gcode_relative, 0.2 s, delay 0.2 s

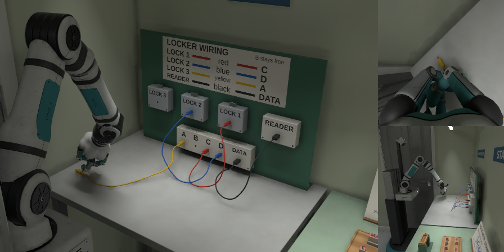R 527 288 62, 13 66 -74, -15 -73 -67, 32, tips 0 20 120, -21 6 83, 15 21 147, -16 21 147, 11 14 100. Base. Camera -394 -711 788, 77 48 -41, 53 -85 1

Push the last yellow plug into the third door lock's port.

G91 G1 X-2.5 Y7.9 Z-10.9 A-0.1 B0.1 C1.6 S37.5
